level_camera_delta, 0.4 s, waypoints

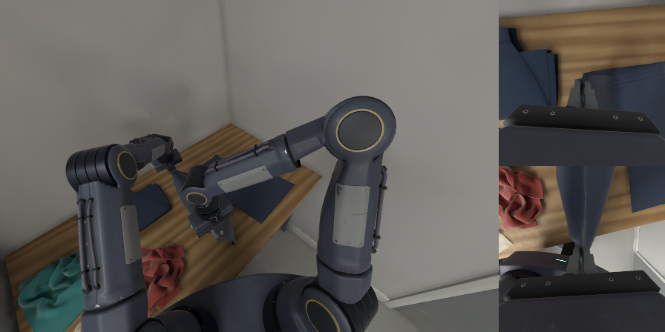R -96 560 232, 5 100 -7, 79 0 61, 6. L -365 663 572, -20 94 28, 80 0 60, 6. Base. Head -12 48. Camera 1602, 0 74 67, 100 0 0

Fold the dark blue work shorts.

R502478500500502499501 L494484494499500500501 B500500500 E500501
